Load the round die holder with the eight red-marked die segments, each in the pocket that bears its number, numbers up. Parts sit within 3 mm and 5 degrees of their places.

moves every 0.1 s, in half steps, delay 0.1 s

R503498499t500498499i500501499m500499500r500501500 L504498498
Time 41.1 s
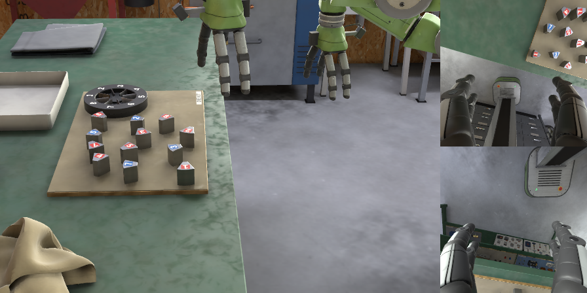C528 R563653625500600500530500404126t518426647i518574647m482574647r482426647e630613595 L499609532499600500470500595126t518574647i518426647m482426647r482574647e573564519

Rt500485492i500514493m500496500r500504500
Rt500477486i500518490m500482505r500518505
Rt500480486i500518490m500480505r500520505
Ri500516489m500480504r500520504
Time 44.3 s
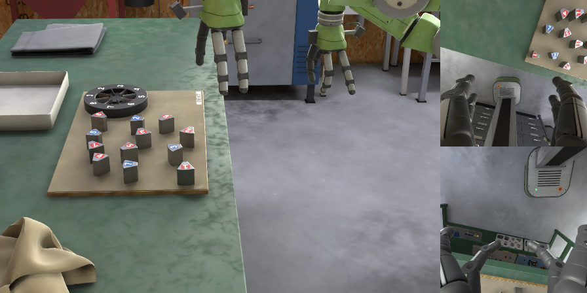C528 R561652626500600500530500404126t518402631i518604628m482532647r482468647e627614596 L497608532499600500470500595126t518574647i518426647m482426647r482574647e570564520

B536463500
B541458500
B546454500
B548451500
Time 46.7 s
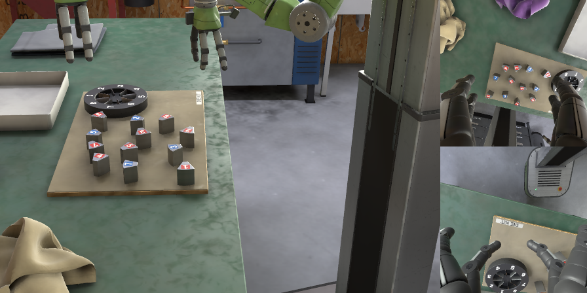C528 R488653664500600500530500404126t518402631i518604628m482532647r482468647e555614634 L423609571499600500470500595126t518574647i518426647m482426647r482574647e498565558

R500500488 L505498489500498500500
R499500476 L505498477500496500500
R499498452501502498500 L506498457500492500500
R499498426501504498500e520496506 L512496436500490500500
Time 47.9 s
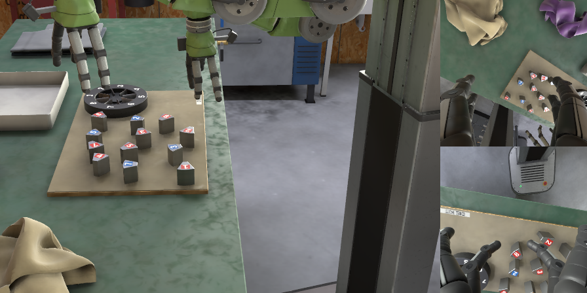C528 R486656615504600502521501402126t518402631i518604628m482532647r482468647e550617640 L435608527499600500444499583126t518574647i518426647m482426647r482574647e509574534

R497516370498510496500 L558498397498478499500
R497520370498510496500 L563500400498478499500
R496518372498508496500 L568500403499478497500
R493514373497508498500 L570500407501476498500e559456466
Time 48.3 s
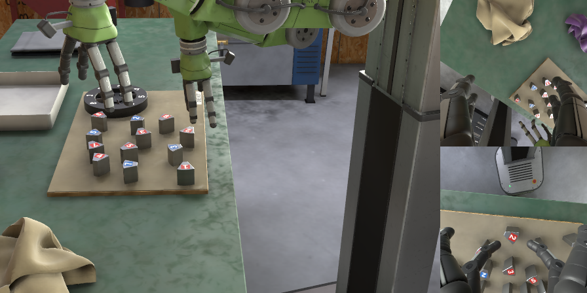C528 R485660589507600503513502401126t518402631i518604628m482532647r482468647e538620631 L447609507499600499432500573126t518574647i518426647m482426647r482574647e518575526

R493510375497506498500 L574500412500476500500
R494508378497506498500 L576498418500476500500
R496506394497506498500 L568496429499480497500e538492477
R496504412e476498463 L556498445499484497500e530490483
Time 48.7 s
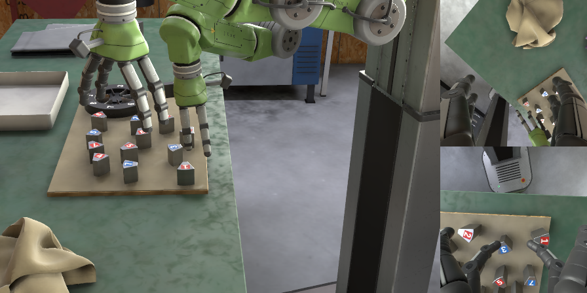C528 R484663563510600502509501400126t518402631i518604628m482532647r482468647e527620616 L462608489499600500421499561126t518574647i518426647m482426647r482574647e530570520

R497502441 L540500466499488497500
R496498462498502499500 L525496483498492499500
R498498485 L512498496
R499498497
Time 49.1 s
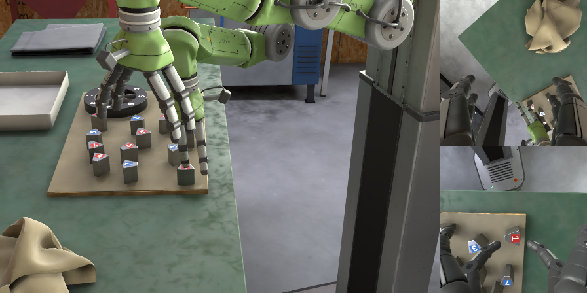C528 R483664552511599502507501400126t518402631i518604628m482532647r482468647e524618610 L469609482499600500416499554126t518574647i518426647m482426647r482574647e533569519

hold
hold
hold
hold
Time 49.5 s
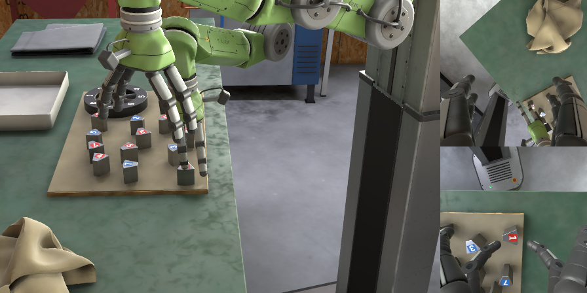C528 R483664551510599501507501400126t518402631i518604628m482532647r482468647e524618610 L469609481500600500416500555126t518574647i518426647m482426647r482574647e533569519

R500498504 L502496504
R498500506 L504496505
hold
hold
hold
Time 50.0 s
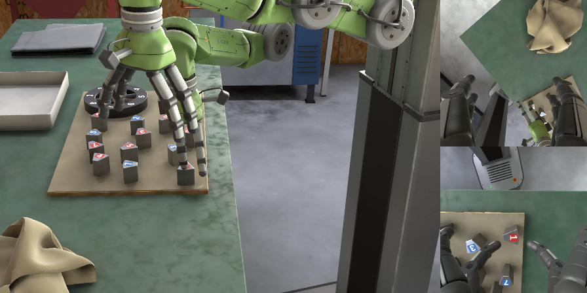C528 R483664552510599501507500400126t518402631i518604628m482532647r482468647e524618610 L469608482500600500416500555126t518574647i518426647m482426647r482574647e534569519

R503500507
R506506509
R506514509
R506520509
R503524507
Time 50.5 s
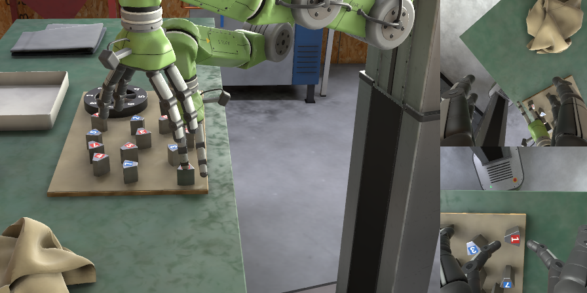C528 R484666553510599501507501400126t518402631i518604628m482532647r482468647e525619612 L469608482500600500416500555126t518574647i518426647m482426647r482574647e534569519

R502526504
R502522501
R503514502
R502506504
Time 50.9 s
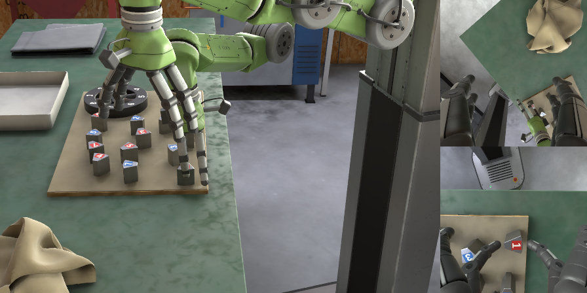C528 R484671553511599501507501400126t518402631i518604628m482532647r482468647e526620612 L469608482500600500416500555126t518574647i518426647m482426647r482574647e533569519

R501500503
hold
hold
Rm500488499r500512499
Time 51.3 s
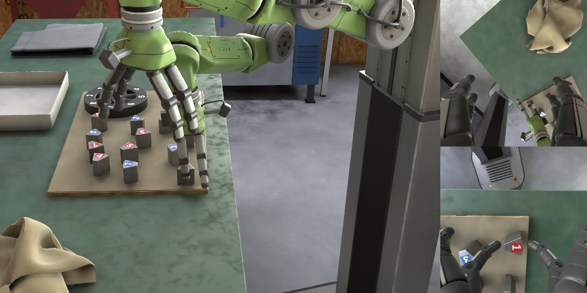C528 R484672553510599501507501400126t518402631i518604628m482532647r482468647e526620612 L469608482500600500416500555126t518574647i518426647m482426647r482574647e534569519

hold
Rm500490500r500510500
Rm500495500r500507500
Rm500492499r500511499
Rm500488498r500514497
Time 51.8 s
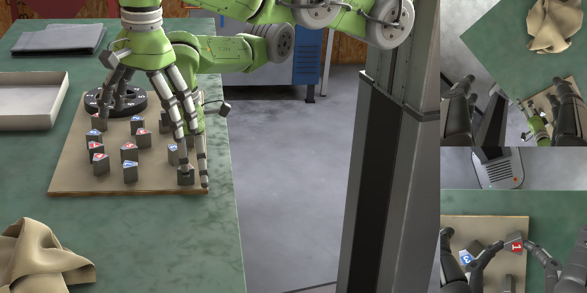C528 R484672553510599501507500400126t518402631i518604628m482523648r482477648e526620612 L469608482500600500416500555126t518574647i518426647m482426647r482574647e533569519

Rm500485497r500516496
Rm500484495r500518494
Rm500482494
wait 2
R500484504
R497466512500502500500
R486440526499508502500
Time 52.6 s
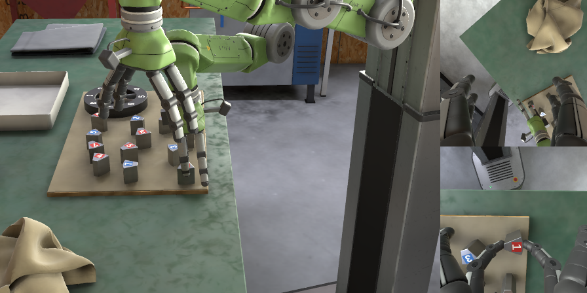C528 R483669554510599501507500400126t518402631i518604628m482522648r482477648e526620613 L469608482500600500416500555126t518574647i518426647m482426647r482574647e533569519

R474424545500518500500
R456432569500528500500
R442456591500538500500
R436480606500548500500
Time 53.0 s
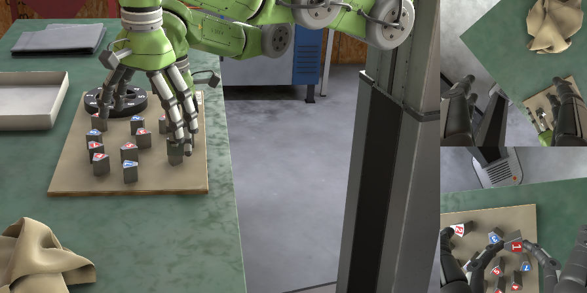C528 R477658564510599499492500400126t518402631i518604628m482522648r482477648e524618615 L469608482500600500416500555126t518574647i518426647m482426647r482574647e534569519

R431490610500556500500
R427496612503562499500
R424498613503564499500
R425498611502566501500
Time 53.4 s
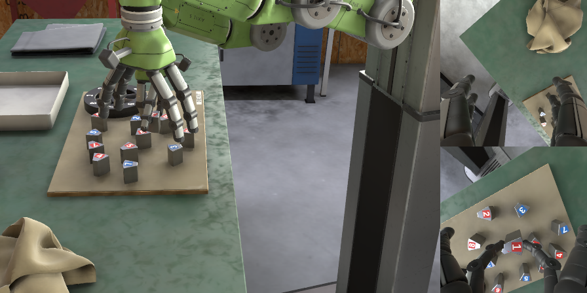C528 R462656586510599495454500411126t518402631i518604628m482522648r482477648e522616624 L469608482500600500416500555126t518574647i518426647m482426647r482574647e533569519

R423498610501566503500
R422498612502566501500
R423496615502564501500
R422496616502564501500
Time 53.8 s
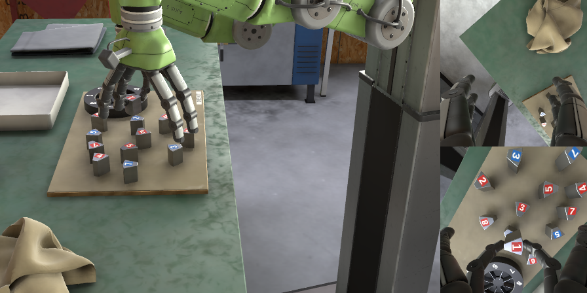C528 R444656612507599491416501446126t518402631i518604628m482522648r482477648e512617631 L469608482500600500416500555126t518574647i518426647m482426647r482574647e534569519

R421496618503564502500
R422496616503560502500
R426496614502554504500
R435496603501544503500
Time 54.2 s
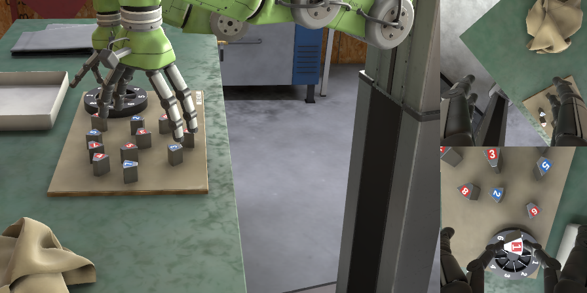C528 R428657635503599489401501485126t518402631i518604628m482522648r482477648e501613639 L469608482500600499416500555126t518574647i518426647m482426647r482574647e534569519

R446496589501536503500
R462496564501524503500
R475498539503514502500
R489498517503506502500
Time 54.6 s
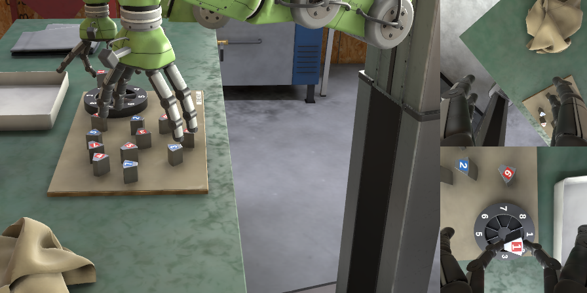C528 R419657649501599489400501503126t518402631i518604628m482522648r482477648e495609645 L469608482500600499416500555126t518574647i518426647m482426647r482574647e534569519

hold
hold
hold
hold
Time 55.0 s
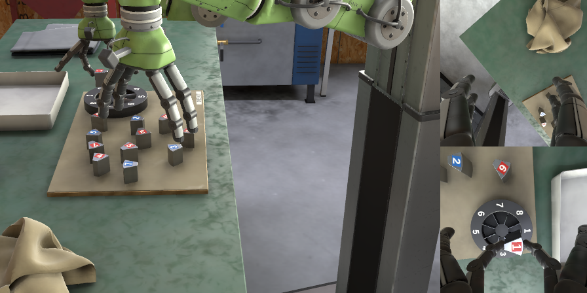C528 R418657650500599490400500505126t518402631i518604628m482522648r482477648e494608645 L469608482500600499416500555126t518574647i518426647m482426647r482574647e534569519

hold
R504494498
hold
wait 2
R499500497
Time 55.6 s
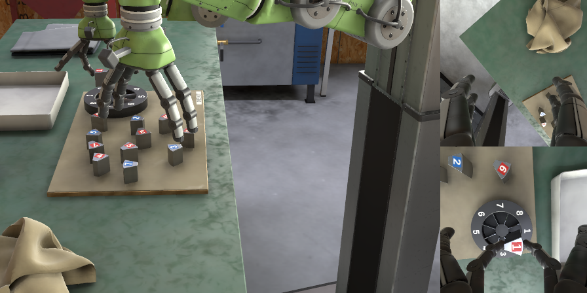C528 R418657650500599490400500505126t518402631i518604628m482522648r482477648e494609645 L469608482500600499416500555126t518574647i518426647m482426647r482574647e534569519

R495506497
R497520498
R501532498
R504536498
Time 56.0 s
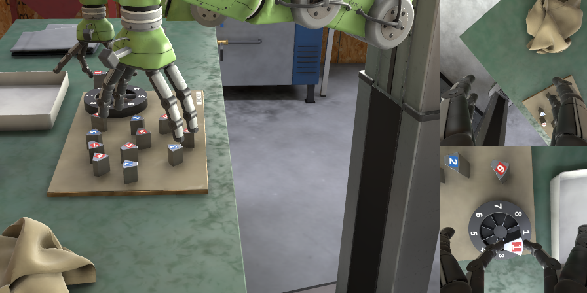C528 R417660650500599490400501505126t518402631i518604628m482522648r482477648e494609645 L469608482500600499416500555126t518574647i518426647m482426647r482574647e534569519

R503528499
R503522499
R503518499
R503512499
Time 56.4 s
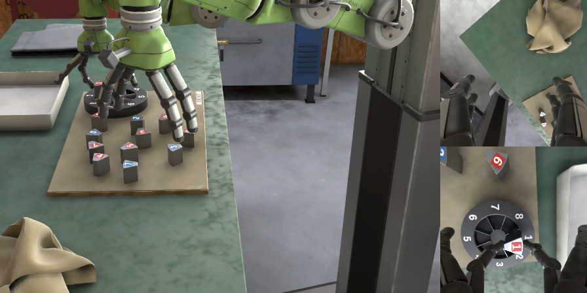C528 R417667649500599490400501505126t518402631i518604628m482522648r482477648e494609645 L469608482500600499416500555126t518574647i518426647m482426647r482574647e534569519

R503508499
hold
hold
Rm500509500r500492500
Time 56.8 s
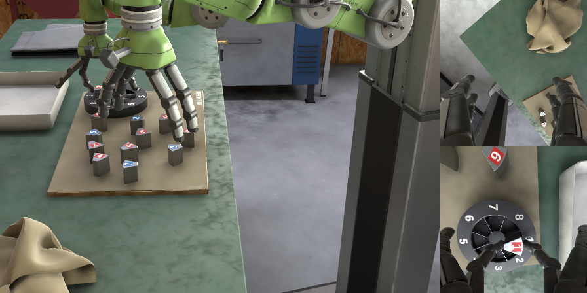C528 R417668649500599490400500505126t518402631i518604628m482522648r482477648e494609645 L469608482500600499416500555126t518574647i518426647m482426647r482574647e534569519

Rm500512500r500487500
hold
R503500499m500509499
Rm500501499r500500499
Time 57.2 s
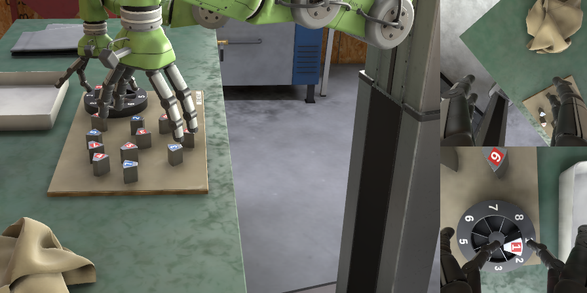C528 R417669649500599490400500505126t518402631i518604628m482533648r482465648e494609645 L469608482500600499416500555126t518574647i518426647m482426647r482574647e534569519

Rm500498499r500503499
Rr500504499
Rm500498500
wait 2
R504482500500498500500
R506466499500492500500
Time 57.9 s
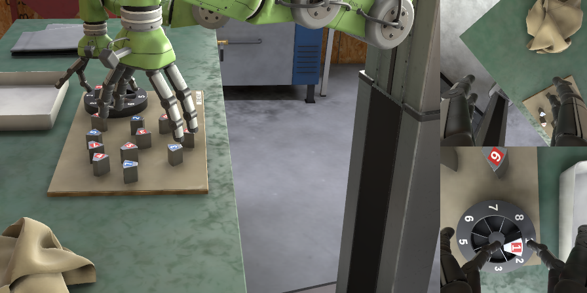C528 R417669649500599490400500505126t518402631i518604628m482531647r482469647e494609645 L469608482500600499416500555126t518574647i518426647m482426647r482574647e534569519

R513456494500472500500
R525460487500452500500
R538476481500426500500
R547490475500408500500
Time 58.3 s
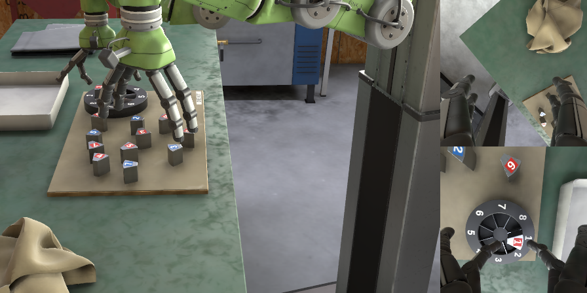C528 R420661648501600490402500481126t518402631i518604628m482531647r482469647e496610644 L469608482500600499416500555126t518574647i518426647m482426647r482574647e534569519

R556498467501396498500
R562500461501392498500
R566500459501392498500
R569502458499392497500
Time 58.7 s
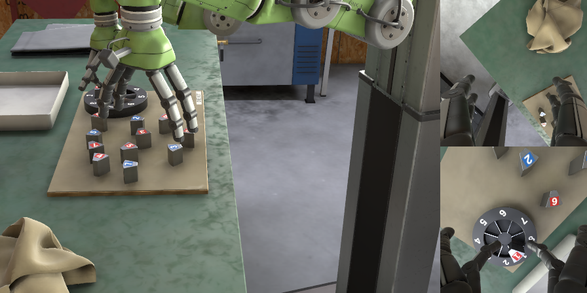C528 R430660642507600494432500427126t518402631i518604628m482531647r482469647e502613641 L469608482500600499416500555126t518574647i518426647m482426647r482574647e534569519

R569500458499392497500
R566500459499392497500
R562500458501392498500
R560500457501392498500
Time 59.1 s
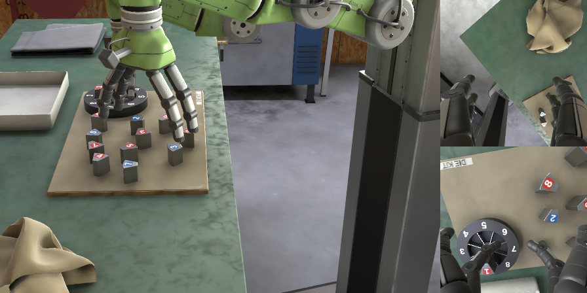C528 R443660633509600500501500400126t518402631i518604628m482531647r482469647e513616637 L469608482500600499416500555126t518574647i518426647m482426647r482574647e534569519

R555498457501392498500
R554498456499392497500
R550500454498394499500
R549500453500394500500
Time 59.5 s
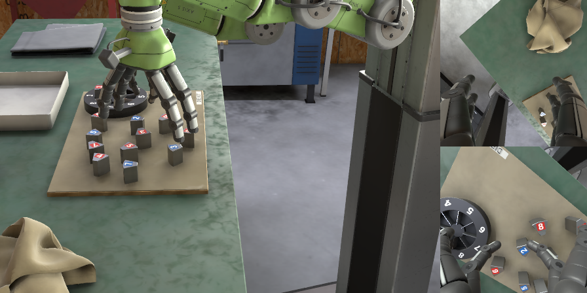C528 R455660625507599508571501429126t518402631i518604628m482531647r482469647e525616634 L469608482500600499416500555126t518574647i518426647m482426647r482574647e533569519

R548500450500394500500
R547498447501394498500
R547500447499394497500
R544500445498394499500
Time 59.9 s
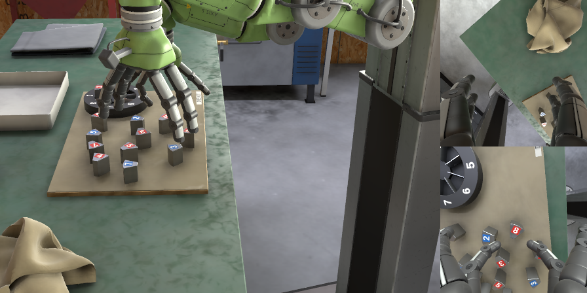C528 R466660613499599511600500507126t518402631i518604628m482531647r482469647e537615634 L469608482500600499416500555126t518574647i518426647m482426647r482574647e533569519

R539500449498394499500
R534500453500396500500
R527504460500404500500
R523508467498414499500
